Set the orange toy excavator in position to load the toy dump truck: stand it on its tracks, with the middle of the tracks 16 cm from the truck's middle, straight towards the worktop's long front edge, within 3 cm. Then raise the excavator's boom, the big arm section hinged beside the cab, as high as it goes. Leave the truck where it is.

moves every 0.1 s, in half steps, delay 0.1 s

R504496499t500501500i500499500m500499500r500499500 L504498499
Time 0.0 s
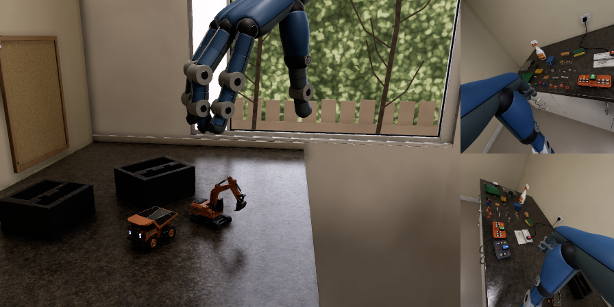C516 R515528405500600501420501440154t526483696i537667699m507668700r478668694e610420364 L581536258501600500580500560154t526517696i537333698m507332700r478331694e702419243

R499502511500498500500t500502501r500498500
R492510526500496500500t500509502i500495501m500497500r500494500
R480524553500492500500t500505501m500495500 L503496500
R469538576500490500500t500504501i500496501m500495500r500496500
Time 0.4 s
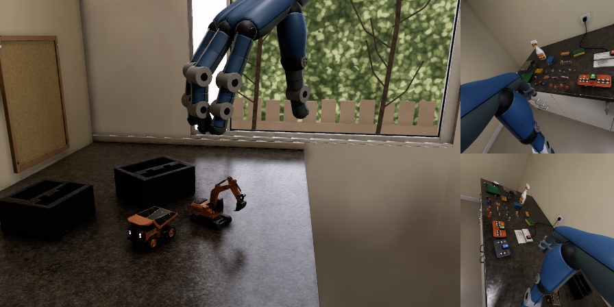C516 R514529407501600501421501439151t526487698i537663699m507666700r478664694e609420366 L581536258501600500580500560154t526517696i537333698m507332700r478331694e702419243

R463548593499486501500t500502500i500494500m500495500r500495500
R458554603499486501500t500503500m500494500r500495500
R459554607500486503500t500508500i500496500m500495500r500495500
R459552607500486503500i500495500m500494500r500494500
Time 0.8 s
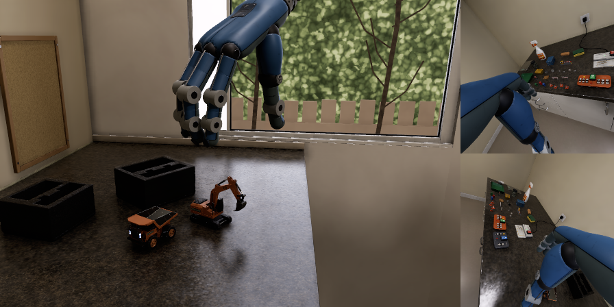C516 R508536420501600500425501434142t526490698i537657700m507660699r478659694e597424380 L581536258501600500580500560154t526517696i537333698m507332700r478331694e702419243

R461554606501486504500i500495500m500490500r500495500
R459554607501486504500t500505499i500495500m500494500r500494500
R458554608501486504500t500509500i500495500m500495500r500495500
R458554608503486503500t500505500i500494500m500494500r500494500
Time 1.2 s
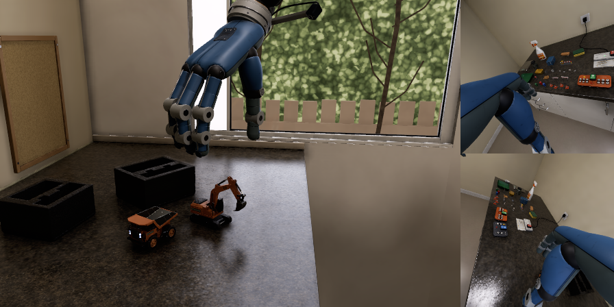C516 R501546437501600500431501427125t527499698i537651700m507650699r478652694e584431398 L581536258500600500580500560154t526517696i537333698m507332700r478331694e703419243

R456556607503486503500t500509500i500489500m500489500r500489500
R456556604501488504500t500505500i500496500m500498500r500494500
R457558601501488504500t500501500i500498500m500498500
R461558597501490504500t500502500i500495500m500495500r500495500
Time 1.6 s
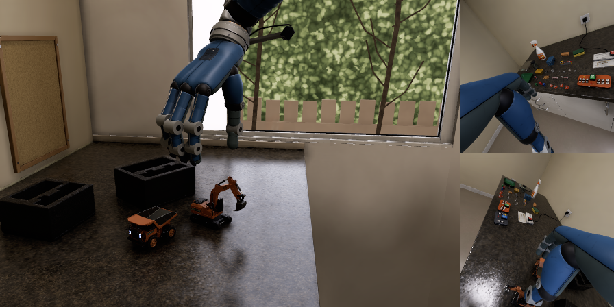C516 R493557457502600500439501421107t527509698i537641700m507643700r478642694e574444416 L581536258500600499580500560154t526517696i537333698m507332700r478331694e703419243

R467552583501492504500i500495500m500495500
R475542565i500495500m500495500r500495500e479572578
R487526542503498506500t500503500i500496500m500496500r500497500
R495510521t500503500m500496500
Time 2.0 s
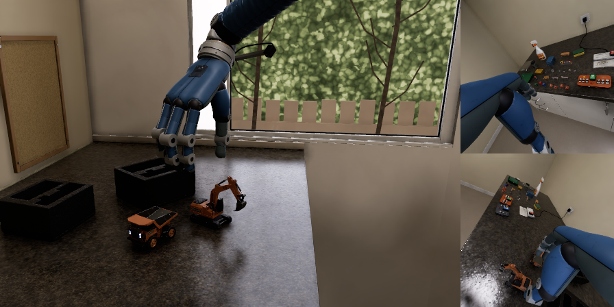C516 R487566471502600500443501418100t527511698i537636700m507637700r478636694e569457432 L581536258500600499580500560154t526517696i537333698m507332700r478331694e703419243

R500500506503500506500t500503500
Rt500504500
Rt500504500i500497500m500498500
R503496500t500502500i501500500m499500500
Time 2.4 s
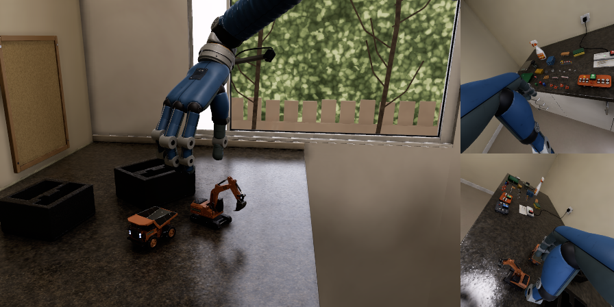C516 R486567472500600501443501418093t527515698i537634700m507634700r478635694e569459434 L581536258501600500580500560154t526517696i537333698m507332700r478331694e703419243

R503496500500500500500t500504500i500497500m500499500
Rt500500499i500499500m500499500r500499500
R506510497m500499500r500496500
R507534496t500504500i500497500m500497500r500491500
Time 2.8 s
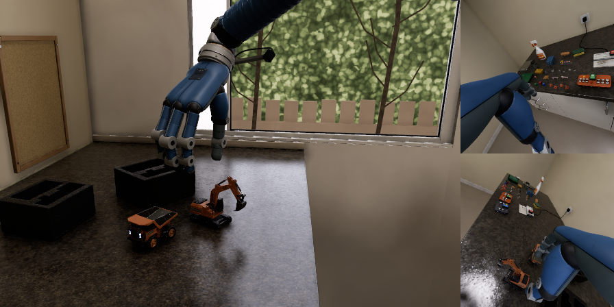C516 R486567473500600501443501418089t527517698i537631700m507633700r478635694e569459434 L581536258501600500580500560154t526517696i537333698m507332700r478331694e703419243

R512564495i500496500m500496500r500497500
R513590494t500505500i500495500m500495500r500495500
R510598493t500504500i500495500m500495500r500495500
R509596495t500504500i500495500m500495500
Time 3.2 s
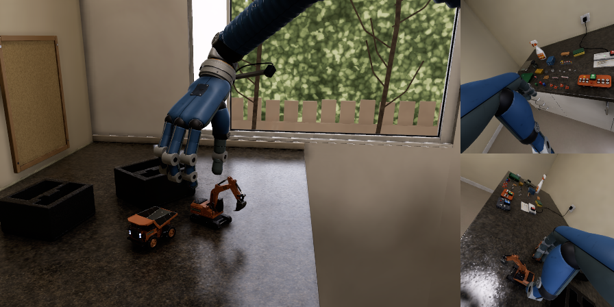C516 R487578472500600501443501418079t527522698i537627700m507628700r478628694e568463435 L581536258501600500580500560154t526517696i537333698m507332700r478331694e703419243

R509582498t500504500i500496500m500495500r500496500
R507568499t500504500
R506546497t500502500i500498500m500499500
R504524499t500506499i500495499m500498499
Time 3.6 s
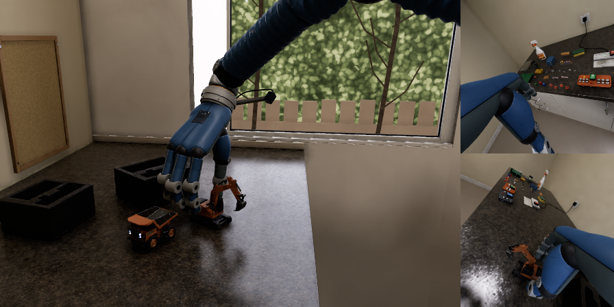C516 R487592471500600501443501418070t527527698i537622700m507623700r478623694e565471436 L581536258501600499580500560154t526517696i537333698m507332700r478331694e703419243

Rt500501500i500498500m500499500
hold
Rt499506500i500493500m500492500r500491500
Rt500511500i500488500m500488500r500488500
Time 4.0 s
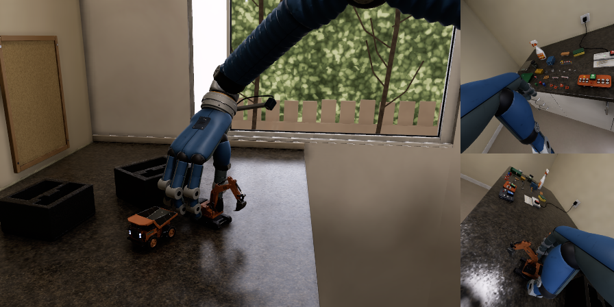C516 R487595471500600501443501418066t527528698i537620700m507621700r478622694e565473436 L581536258501600500580500560154t526517696i537333698m507332700r478331694e703419243

Rt500511500i500488500m500488500r500488500
Rt500509500i500489500m500488500r500488500
Rt500509500i500495500m500495500r500495500
Rt500498500i500499500m500499500r500494500
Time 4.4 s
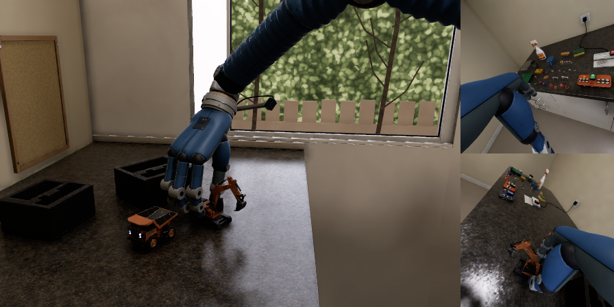C516 R487595471500600501443501418040t527540698i537606700m507606700r478606694e565473437 L581536258501600500580500560154t526517696i537333698m507332700r478331694e703419243

R504488499t500503499i500497499m500500499e501510510
R503474500t500509497i500494498m500497498e501502507
R504456499t501514497i500492498e503490503
R504442496m500497499
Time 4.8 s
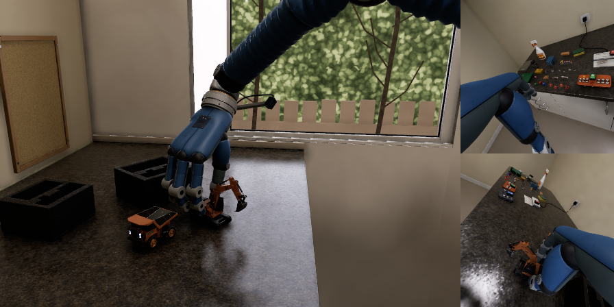C516 R488593472500600501443501418039t527541697i537605700m507606699r478602694e565472437 L581536258501600500580500560154t526517696i537333698m507332700r478331694e703419243

R506440489t501513497i500491498m500495499r500498500
R508450485
R508462485
hold
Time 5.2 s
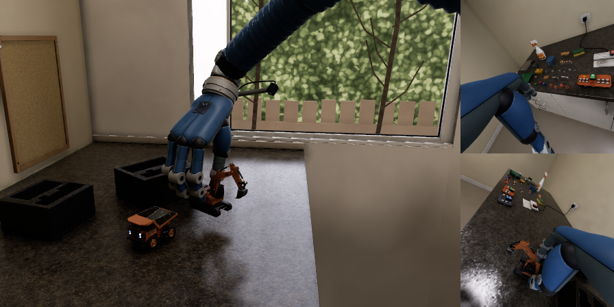C516 R488586471499600501443500418038t527541697i537605700m507606699r478600694e566466435 L581536258501600500580500560154t526517696i537333698m507332700r478331694e703419243

hold
hold
hold
hold
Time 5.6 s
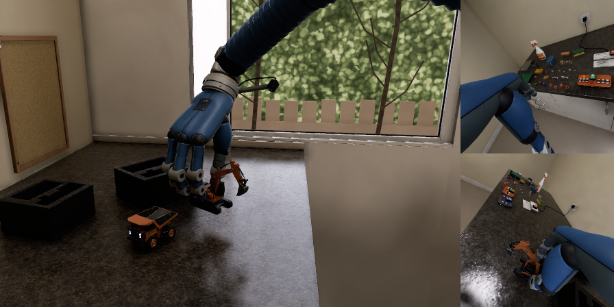C516 R488584469500600501443501418038t527541697i537605700m507606699r478600694e567464433 L581536258501600500580500560154t526517696i537333698m507332700r478331694e703419243

hold
R507490496
hold
hold
hold
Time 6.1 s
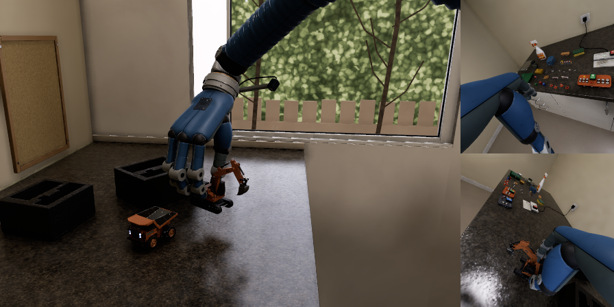C516 R489583469500600501443501418038t527541697i537605700m507606699r478600694e567464433 L581536258501600500580500560154t526517696i537333698m507332700r478331694e703419243

R504494499
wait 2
R511494474500508500500
R521492449500518500500
R531490415500530500500
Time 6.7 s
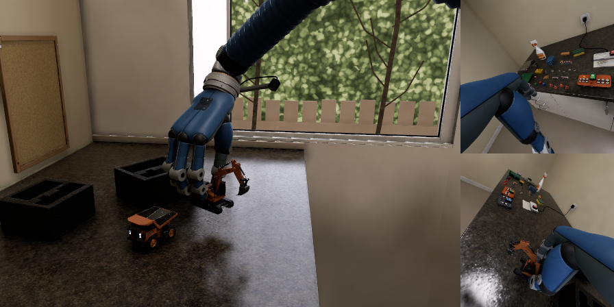C516 R489583469500600501443501418038t527541697i537605700m507606699r478600694e567463432 L581536258501600499580500560154t526517696i537333698m507332700r478331694e703419243

R542490392500536500500
R546496381500540500500
R546510383500538497500e522452394
R537534410500528497500
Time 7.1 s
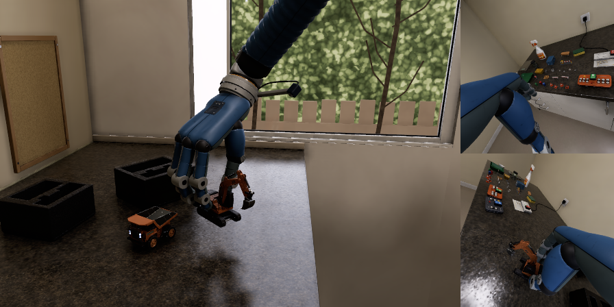C516 R494583453499600500428499431038t527541697i537605700m507606699r478600694e570451416 L581536258501600500580500560154t526517696i537333698m507332700r478331694e703419243

R527554438499518496500
R517560468
R509554486499504499500t500510498i500493498m500497499
R506532495t500503500i500498500m500499500
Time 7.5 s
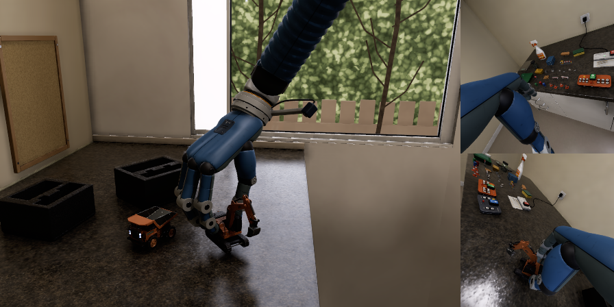C516 R498592440500600501418501442038t527541697i537605700m507606699r478600694e571449406 L581536258501600500580500560154t526517696i537333698m507332700r478331694e702419243

Rt500499500i500501500m500501500r500501500
Rt500498500i500502500m500502500r500503500
Rt500497500i500503500m500503500r500504500
Rt500496500i500504500m500504500r500505500
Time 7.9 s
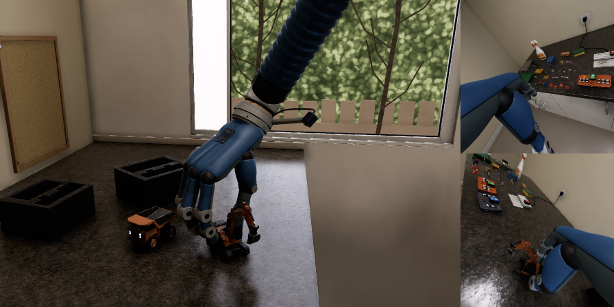C516 R499595440500600501418500442043t527539697i537607700m507608699r478602694e570451407 L581536258501600499580500560154t526517696i537333698m507332700r478331694e703419243

Rt500490500i500513500m500511500r500518500
R503496500t500493500i500511500m500510500r500514500
Rr500512500
hold
